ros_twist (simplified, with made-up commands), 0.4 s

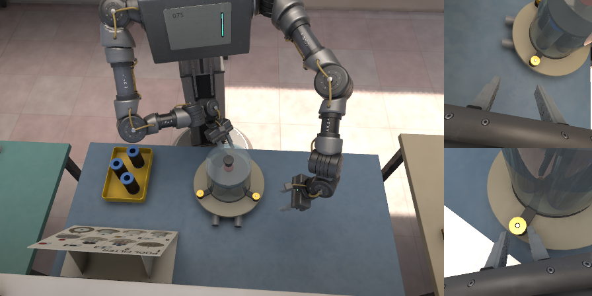R 333 63 73, 48 32 -82, 55 -83 0, 32. L 633 219 184, -14 -48 -86, -96 28 0, 60. Base. Camera 1050 -32 1319, -50 5 -86, 13 99 -2

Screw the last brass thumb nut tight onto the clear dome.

right_twist: {linear: {x: 0.075, y: 0.050, z: 0.000}, angular: {x: 0.01, y: 0.01, z: 0.04}}
right_gripper: {position: 0.032}
left_twist: {linear: {x: 0.000, y: 0.000, z: 0.000}, angular: {x: 0.00, y: 0.00, z: 0.00}}
left_gripper: {position: 0.060}
cmd_vel: {linear: {x: 0.000, y: 0.000}, angular: {z: 0.000}}
